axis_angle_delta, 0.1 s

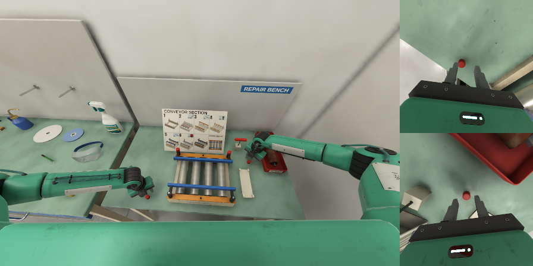R 564 -332 906, 0 1 -100, -76 -65 -1, 40. L 362 285 912, 1 0 -100, 47 -88 1, 40. Base. Camera 133 -1 1674, 65 -1 -76, -1 -100 0

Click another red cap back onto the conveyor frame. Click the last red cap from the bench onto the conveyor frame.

right position: 0.0 0.0 0.0; rotation: -0.05 0.46 0.89 0.4
left position: -1.1 0.8 -0.7; rotation: -0.03 0.02 -1.00 1.5
base: 0.0 0.0 0.0
